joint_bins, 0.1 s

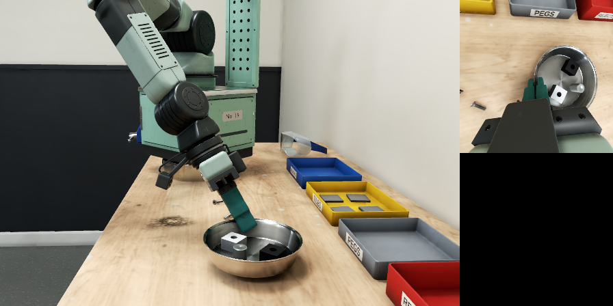R joints -15 69 38 112 27 -4 -140, 258 391 37, -16 53 -83, 65 69 32, 6. Camera 740 778 293, -73 -65 -22, -66 75 1

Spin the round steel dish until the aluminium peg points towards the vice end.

130 133 136 131 139 111 128 18
